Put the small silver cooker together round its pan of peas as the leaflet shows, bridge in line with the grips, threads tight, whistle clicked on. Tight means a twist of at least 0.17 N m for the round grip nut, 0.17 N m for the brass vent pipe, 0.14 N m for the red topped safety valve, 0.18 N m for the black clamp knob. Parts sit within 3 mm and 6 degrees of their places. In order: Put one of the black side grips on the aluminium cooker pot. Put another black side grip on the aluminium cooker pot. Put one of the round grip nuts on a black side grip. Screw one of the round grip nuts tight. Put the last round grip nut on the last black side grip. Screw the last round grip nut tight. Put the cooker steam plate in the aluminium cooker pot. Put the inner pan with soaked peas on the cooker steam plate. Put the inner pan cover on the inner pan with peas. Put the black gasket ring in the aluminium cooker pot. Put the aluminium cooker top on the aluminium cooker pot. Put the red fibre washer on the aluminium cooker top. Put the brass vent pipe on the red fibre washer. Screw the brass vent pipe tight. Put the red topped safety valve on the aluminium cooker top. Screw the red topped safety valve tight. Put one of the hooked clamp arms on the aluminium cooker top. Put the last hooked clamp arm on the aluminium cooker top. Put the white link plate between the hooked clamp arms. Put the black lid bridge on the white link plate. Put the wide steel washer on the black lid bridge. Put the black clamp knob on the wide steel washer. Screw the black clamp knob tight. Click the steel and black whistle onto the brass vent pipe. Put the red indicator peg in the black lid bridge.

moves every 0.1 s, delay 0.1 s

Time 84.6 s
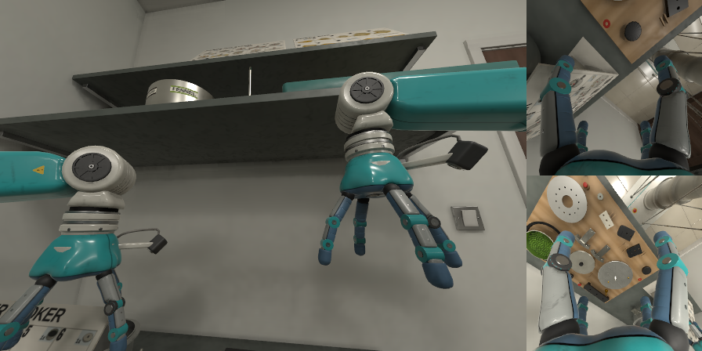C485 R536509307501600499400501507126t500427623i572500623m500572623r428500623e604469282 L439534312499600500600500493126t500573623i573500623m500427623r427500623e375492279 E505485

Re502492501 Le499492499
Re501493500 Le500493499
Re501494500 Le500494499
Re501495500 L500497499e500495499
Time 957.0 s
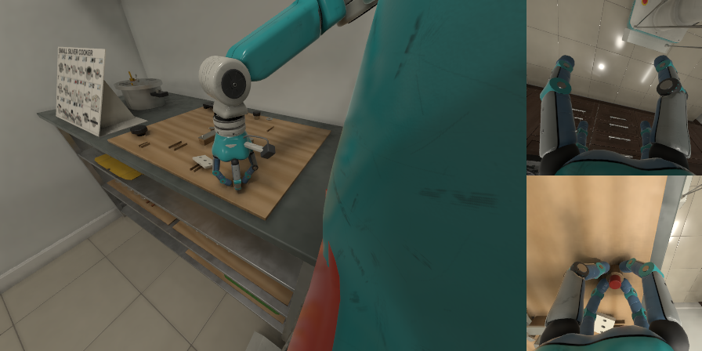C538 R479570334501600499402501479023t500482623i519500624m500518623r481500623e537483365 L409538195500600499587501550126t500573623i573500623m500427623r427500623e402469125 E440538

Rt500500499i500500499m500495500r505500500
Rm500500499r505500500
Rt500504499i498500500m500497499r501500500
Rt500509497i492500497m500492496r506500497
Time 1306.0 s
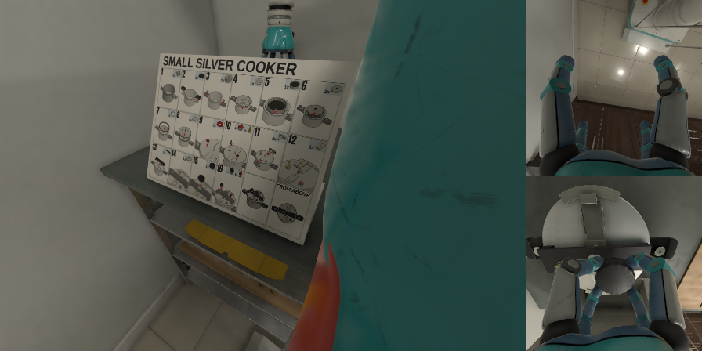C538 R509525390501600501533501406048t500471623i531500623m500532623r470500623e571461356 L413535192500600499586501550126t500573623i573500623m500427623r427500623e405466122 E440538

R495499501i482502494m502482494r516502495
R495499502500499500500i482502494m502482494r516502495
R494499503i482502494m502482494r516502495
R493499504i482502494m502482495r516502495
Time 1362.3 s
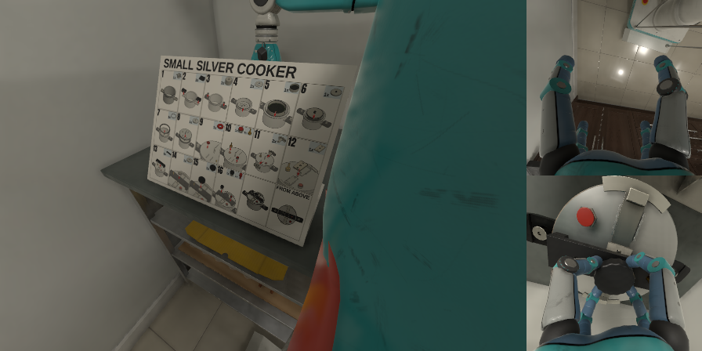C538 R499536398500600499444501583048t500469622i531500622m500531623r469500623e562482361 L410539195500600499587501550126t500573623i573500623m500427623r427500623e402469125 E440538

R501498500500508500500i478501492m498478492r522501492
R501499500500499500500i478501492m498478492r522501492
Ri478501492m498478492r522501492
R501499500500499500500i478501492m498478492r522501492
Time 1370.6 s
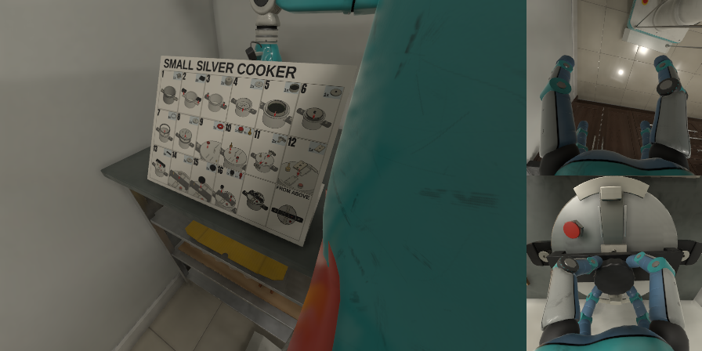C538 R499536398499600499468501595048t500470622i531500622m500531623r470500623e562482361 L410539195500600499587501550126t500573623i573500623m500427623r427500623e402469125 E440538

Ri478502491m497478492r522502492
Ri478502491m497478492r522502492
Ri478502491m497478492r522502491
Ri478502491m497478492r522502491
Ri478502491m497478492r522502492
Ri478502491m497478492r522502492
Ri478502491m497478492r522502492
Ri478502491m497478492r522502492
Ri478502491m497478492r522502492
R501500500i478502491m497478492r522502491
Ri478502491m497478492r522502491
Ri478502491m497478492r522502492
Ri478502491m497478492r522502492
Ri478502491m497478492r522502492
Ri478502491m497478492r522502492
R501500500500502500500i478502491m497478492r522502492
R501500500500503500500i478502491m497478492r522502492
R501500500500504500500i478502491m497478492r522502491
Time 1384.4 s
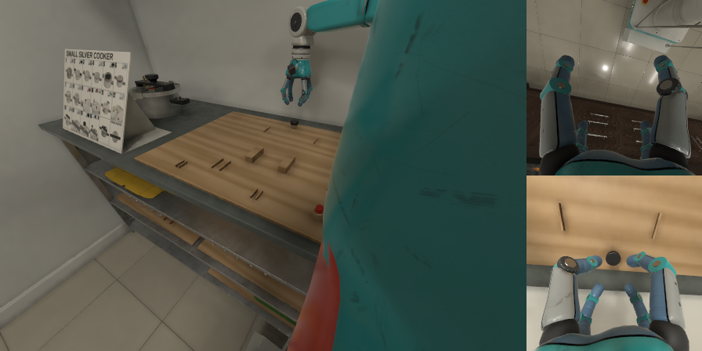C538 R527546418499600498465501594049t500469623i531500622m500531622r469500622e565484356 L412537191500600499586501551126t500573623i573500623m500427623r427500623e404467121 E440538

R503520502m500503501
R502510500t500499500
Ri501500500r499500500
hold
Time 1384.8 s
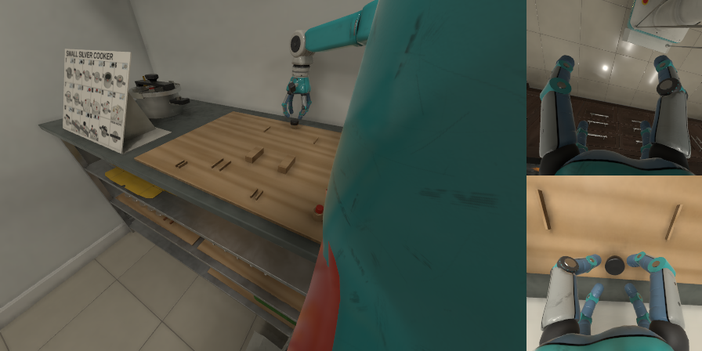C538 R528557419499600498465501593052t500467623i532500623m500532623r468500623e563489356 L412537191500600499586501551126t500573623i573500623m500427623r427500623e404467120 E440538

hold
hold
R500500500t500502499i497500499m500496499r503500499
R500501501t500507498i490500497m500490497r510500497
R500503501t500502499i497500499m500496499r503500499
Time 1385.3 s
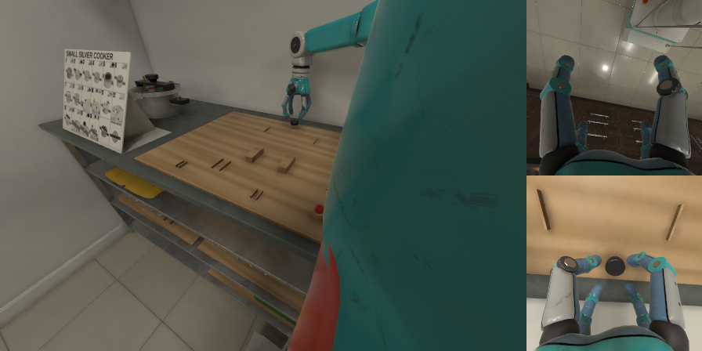C538 R528557419499600499465501594050t500468623i531500623m500531623r469500623e563489356 L412537191500600499586501551126t500573623i573500623m500427623r427500623e404467121 E440538

R500503501501500499500t500506499i491500498m500491498r509500498
R500504501t500498502i504500502m500504502r496500502
R500505501
R500506501t500496501
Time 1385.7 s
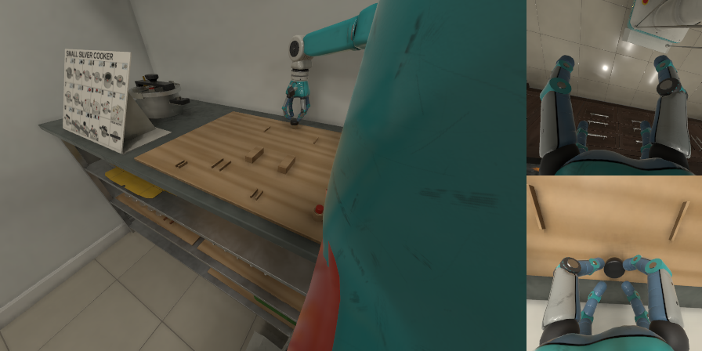C538 R528559419500600499465501594041t500472623i526500622m500526622r474500622e561491356 L412537191500600499586501551126t500573623i573500623m500427623r427500623e404467121 E440538

R500507500
R500506499
R501504499
R501503499
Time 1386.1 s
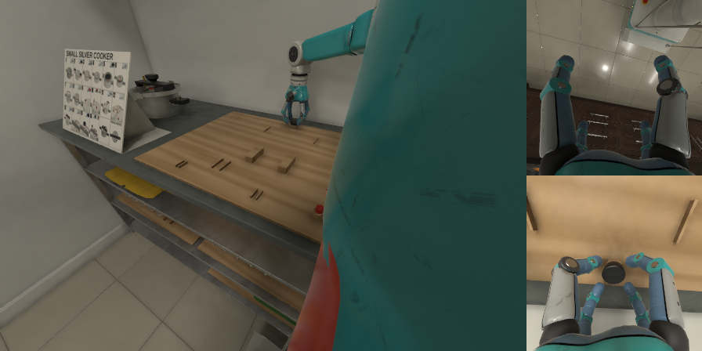C538 R528563419500600499465501594048t500469623i530500623m500530623r470500623e560493356 L412537191500600499586501551126t500573623i573500623m500427623r427500623e404467121 E440538

R501502499
hold
R500499499
hold
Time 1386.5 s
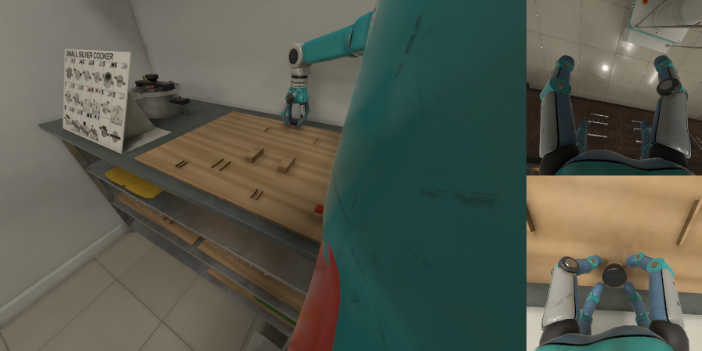C538 R528564419500600499465501594048t500469623i530500623m500530623r470500623e560493356 L412537191500600499586501551126t500573623i573500623m500427623r427500623e404467121 E440538

hold
hold
Rt500505500i495500500m500494500r505500500
hold
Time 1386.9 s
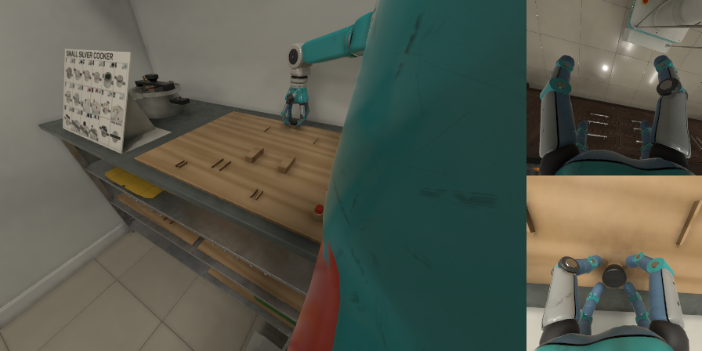C538 R528564419500600499465501594048t500469623i530500623m500530623r470500623e560493356 L412537191500600499586501551126t500573623i573500623m500427623r427500623e404467121 E440538

Rt500505500i495500500m500494500r505500500
Rt500505500i495500500m500494500r505500500
Rt500505500i495500500m500494500r505500500
Rt500505500i495500500m500494500r505500500
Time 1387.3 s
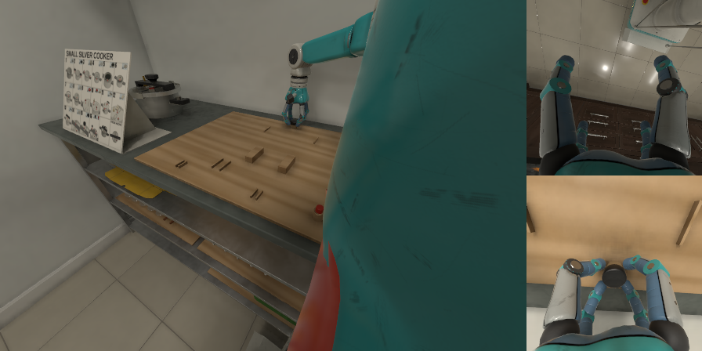C538 R528564419500600499465501594034t500476623i524500623m500523624r476500623e560493356 L412537191500600499586501551126t500573623i573500623m500427623r427500623e404467121 E440538

Rt500505500i495500500m500499499r505500500
Rt500499500i495500500r501500500
Rt500504498i494500497m500491496r507500497
Rt500510495i486500493m500482492r515500493
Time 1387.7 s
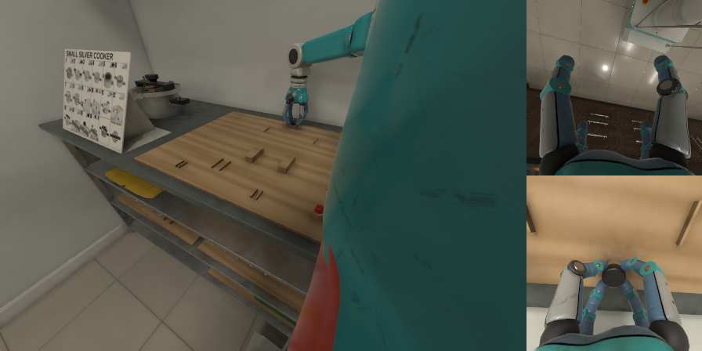C538 R528564419500600499465501594032t500477624i521500624m500522623r477500624e560493356 L412537191500600499586501551126t500573623i573500623m500427623r427500623e404467121 E440538

Rt500516492i479500488m500475488r523500488
Rt500517492i478500488m500476488r524500487
Ri479500489
hold
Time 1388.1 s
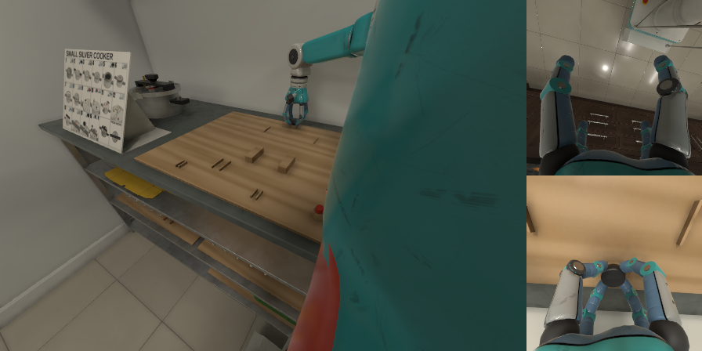C538 R528564419500600499465501594028t500479623i520500622m500519623r479500623e560493356 L412537191500600499586501551126t500573623i573500623m500427623r427500623e404467120 E440538

Rr523500488
hold
hold
hold
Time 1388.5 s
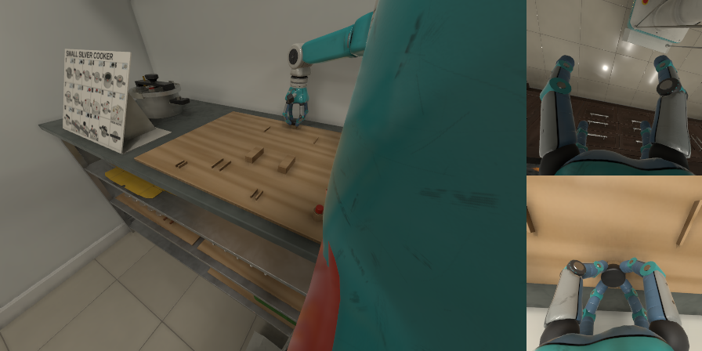C538 R528564419500600499465501594028t500479623i520500622m500519623r479500623e560493356 L412537191500600499586501551126t500573623i573500623m500427623r427500623e404467121 E440538

hold
hold
hold
hold
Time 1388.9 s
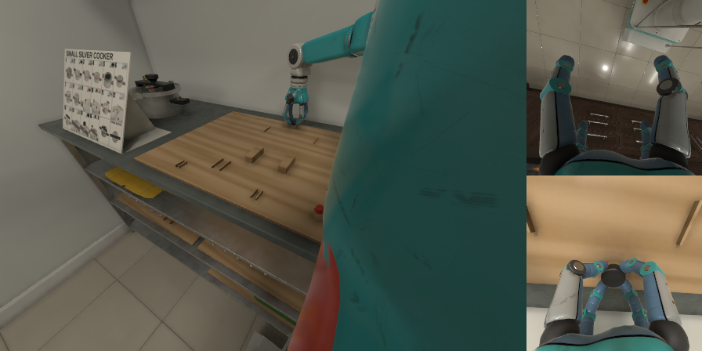C538 R528564419500600499465501594028t500479623i520500622m500519623r479500623e560493356 L412537191500600499586501551126t500573623i573500623m500427623r427500623e404467121 E440538

R501498500
R501497501
R501496501
R500494500
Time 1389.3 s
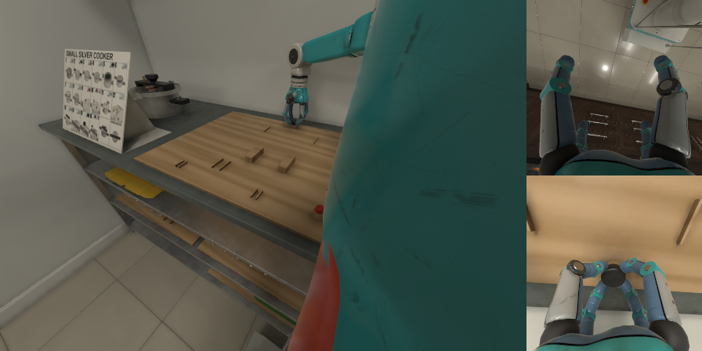C538 R528564419500600499465501594028t500479623i520500622m500519623r479500623e560493356 L412537191500600499586501551126t500573623i573500623m500427623r427500623e404467121 E440538

R500493500i480499489m499478488
R500492499i480499489m499478488r523499487
R500491499i480499489m499478489r523499487
R500491499
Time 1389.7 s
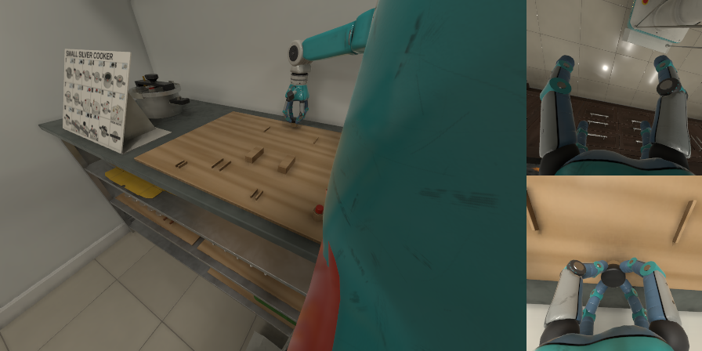C538 R528561419500600499465501594028t500479623i520500622m500520623r479500623e560492356 L412537191500600499586501551126t500573623i573500623m500427623r427500623e404467121 E440538

R500492500
R501493500
R500494500i480499489m499478489r523499488
Ri480499490m499478489r523499488
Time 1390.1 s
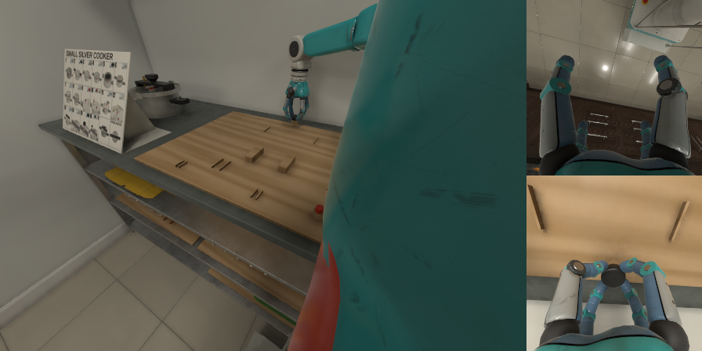C538 R528559419500600499465501594028t500479623i520500622m500520623r479500623e561491356 L412537191500600499586501551126t500573623i573500623m500427623r427500623e404467120 E440538

Ri480499489m499478489r523499487
Ri480499489m499478489r523499487
Ri480499489m499478489r523499487
R500496499i480499489m498478489r523499487
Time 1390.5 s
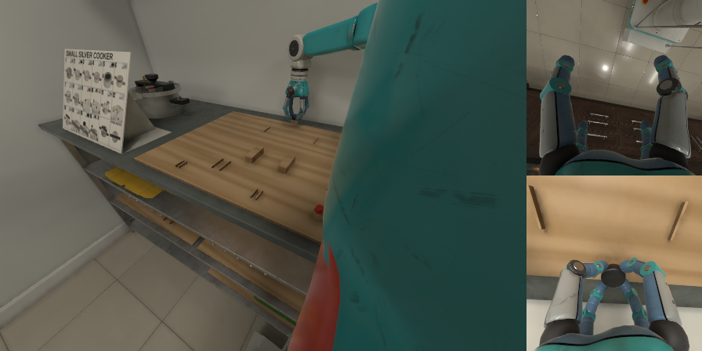C538 R528559419500600499465501594028t500479623i520500622m500520623r479500623e561491356 L412537191500600499586501551126t500573623i573500623m500427623r427500623e404467120 E440538

R500493498i480499489m498478489r523499487
R500490497i480499489m498478489r523499487
R499488497i480499489m498478489r523499487
R498486497i480499489m498478489r523499487
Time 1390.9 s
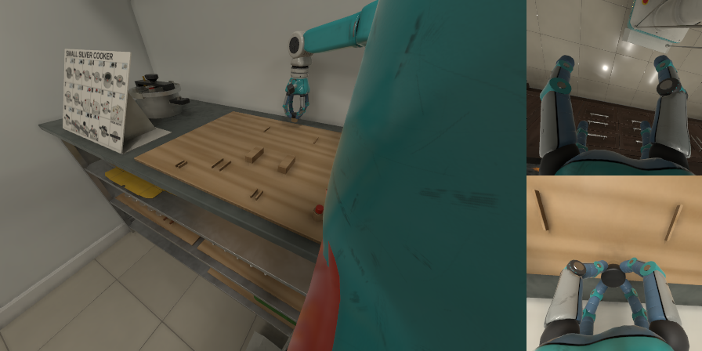C538 R528556419500600499465501594028t500479623i520500622m500520623r479500623e562490356 L412537191500600499586501551126t500573623i573500623m500427623r427500623e404467120 E440538

R498483496i480499489m498478489r523499487
R497481494i480499489m498478489r523499487
R496479493499499501500i480499489m498478489r523499487
R495479493i480499489m498478489r523499487
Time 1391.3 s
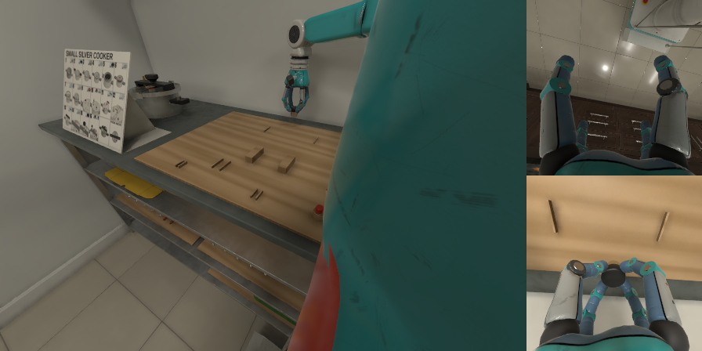C538 R526550417500600499464501593028t500479623i520500622m500520623r479500623e565486356 L412537191500600499586501551126t500573623i573500623m500427623r427500623e404467120 E440538

R493479492i480499489m498478489r523499487
R492479490i480498489m498478489r523499487
R492479490i480498489m498478489r523498487e505486500
R491480489i480498489m498478489r523498487
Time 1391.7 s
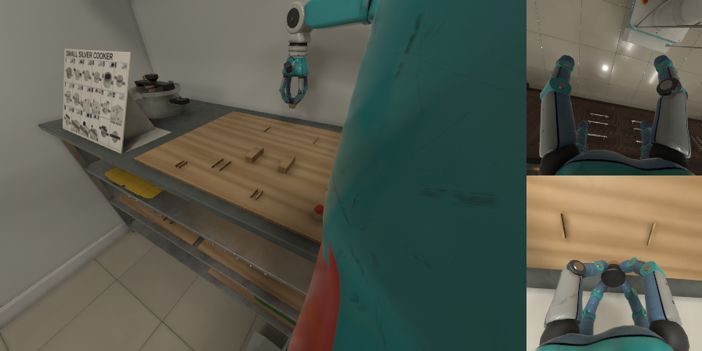C538 R523541413499600499464501593028t500479623i520500622m500520623r479500623e568482356 L412537191500600499586501551126t500573623i573500623m500427623r427500623e404467120 E440538

R490480489i480498490m498478490r523498488
R491481489i480498490m498478490r523498488
R491481489i480498489m498478489r523498487
R491481489i480498489m498478489r523498487
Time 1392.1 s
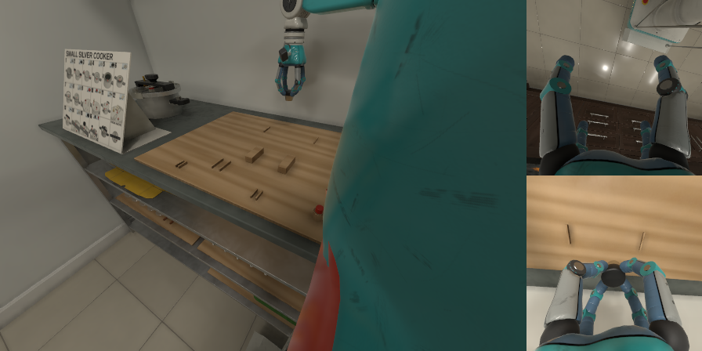C538 R519533408499600499464501593028t500479623i520500622m500520623r479500623e569477356 L412537191500600499586501551126t500573623i573500623m500427623r427500623e404467121 E440538

R491481489i480498490m498478489r523498488
R490483487i480498490m498478489r523498488
R489485486i480498490m497478489r523498488
R489487486i480498490m497478489r523498488
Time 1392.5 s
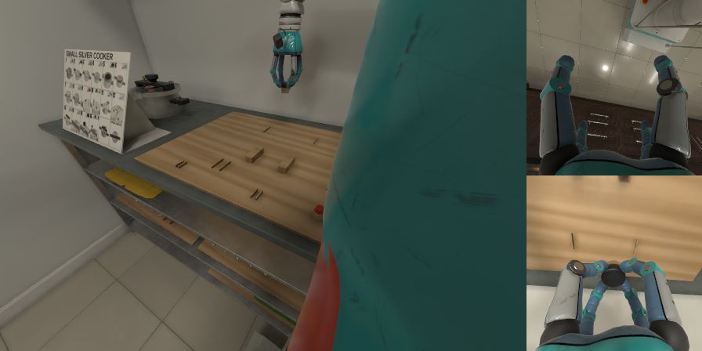C538 R514527403500600499464501593028t500479623i520500622m500520623r479500623e570473356 L412537191500600499586501551126t500573623i573500623m500427623r427500623e404467121 E440538

R489489486i480498490m497478489r523498488
R489490486i480498490m497478489r523498488
R490492487i480498490m497478489r523498488
R492493488i480498489m497478488r523498487
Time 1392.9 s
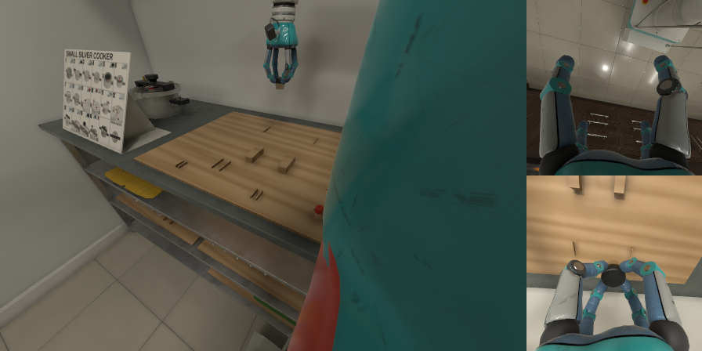C538 R509523397499600499464501593028t500479623i520500623m500520623r479500623e570472356 L412537191500600499586501551126t500573623i573500623m500427623r427500623e404467121 E440538

R493494489i480498489m497478488r523498487
R495494492i480498490m497478489r523498488
R496494494i480498489m497478489r524498487
R497495496i480498489m497478489r524498487
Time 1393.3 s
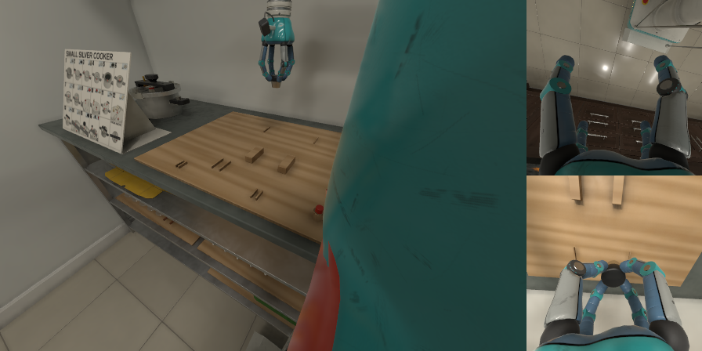C538 R506521393499600499464501593027t500479623i520500622m500519623r479500623e569471356 L412537191500600499586501551126t500573623i573500623m500427623r427500623e404467121 E440538

Ri480498490m497478489r524498487
Ri480498490m497478489r524498487
Ri480498490m497478489r524498487
Ri480498490m497478489r524498487
